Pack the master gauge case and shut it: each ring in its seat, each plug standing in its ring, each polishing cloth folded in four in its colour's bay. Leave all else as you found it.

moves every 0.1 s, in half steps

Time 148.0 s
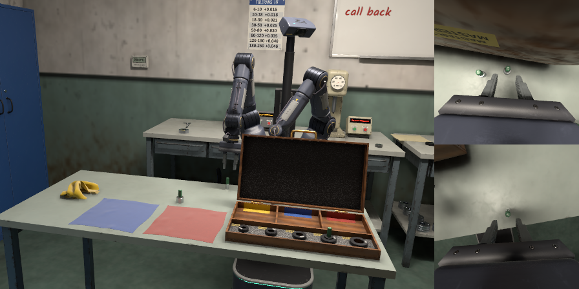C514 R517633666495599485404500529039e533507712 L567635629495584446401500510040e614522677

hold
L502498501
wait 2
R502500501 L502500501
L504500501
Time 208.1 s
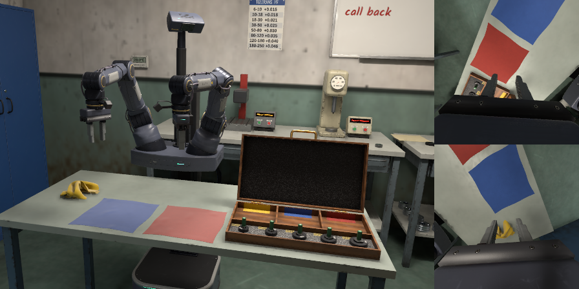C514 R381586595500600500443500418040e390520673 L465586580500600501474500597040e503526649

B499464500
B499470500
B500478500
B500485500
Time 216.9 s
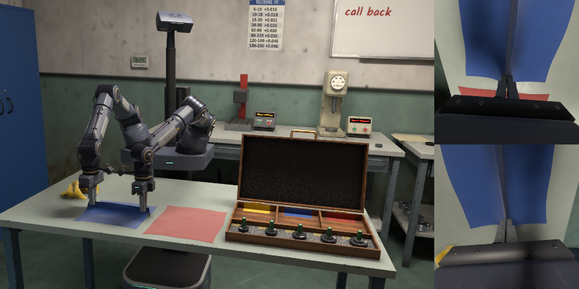C514 R377650590500600500480500402002e377546656 L431650580500600499520500598002e475555634

R503450522 L507448523
R504452526 L509448529
R507450531 L510446535
R508448535 L509444539
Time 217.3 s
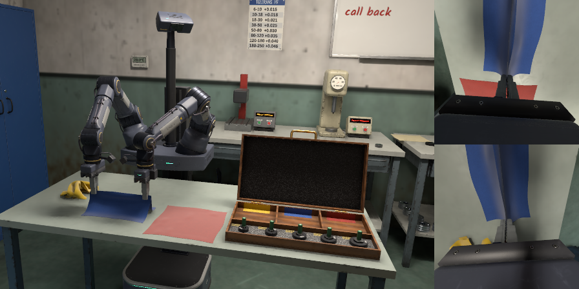C514 R378640595500600500480500402002e377537661 L433639585500600499520501598002e479545638

R512448540 L510446541
R513448544e510454535 L510450543
R513450546 L510454543
R513456548 L511458545
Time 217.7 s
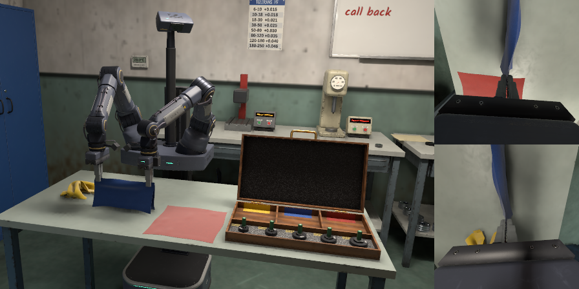C514 R380629603500600500480500402002e379526670 L435629594500600499520501598002e484535644

R512464553 L512464551
R513470555 L513470556
R514478560 L514478560
R515486564 L517486562
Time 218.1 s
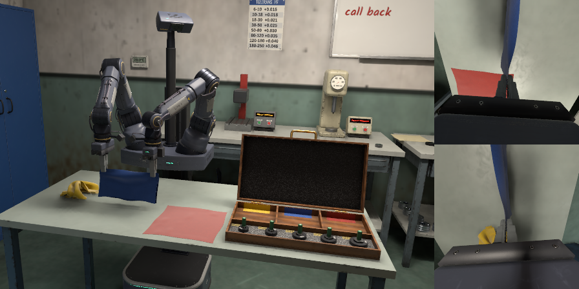C514 R383623614500600500480500402002e378518679 L437623604500600499520501598002e488527651

R516492568 L515492564
R516498568 L516496568
R516500568 L517500570
R516500568 L517500572
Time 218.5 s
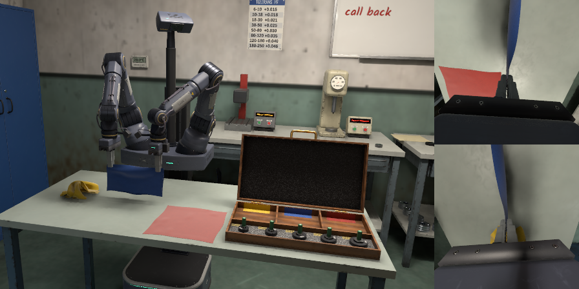C514 R386622628500600500480500402002e378512687 L441622618500600499520501598002e492520658

R516498568 L515500572
R516498568 L515500572
R515496571e503478540 L517500572
R514496569 L516500566
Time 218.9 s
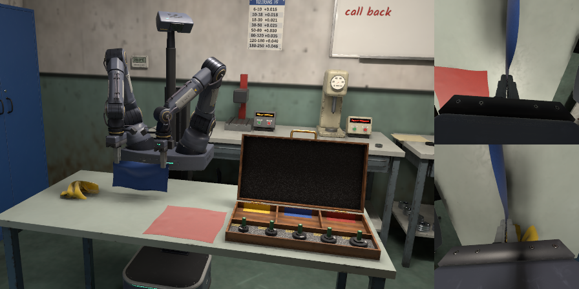C514 R389622642500600500480500402002e377507696 L444622633500600499520501598002e495515666

R513496556 L513500555
R510500543 L510498541
R505500521 L506498523
R502500508
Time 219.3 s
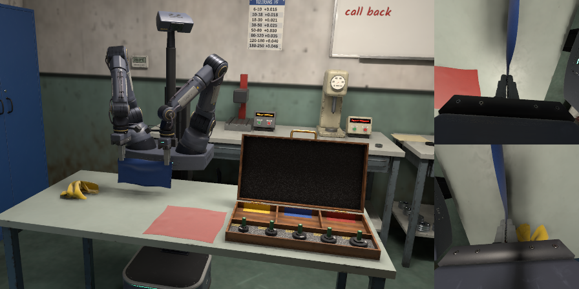C514 R392622651500600500480500402002e377505702 L446622641500600499520501598002e497512670

hold
hold
hold
hold
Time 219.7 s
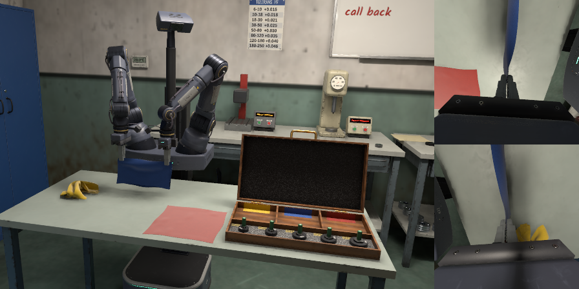C514 R392622651500600500480500402002e377505701 L446622641500600500520500598002e497512670

hold
hold
hold
hold
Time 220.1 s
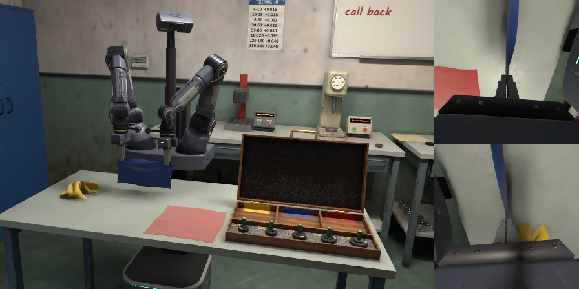C514 R392622651500600500480500402002e377505701 L446622641500600500520500598002e497512670

hold
hold
hold
hold
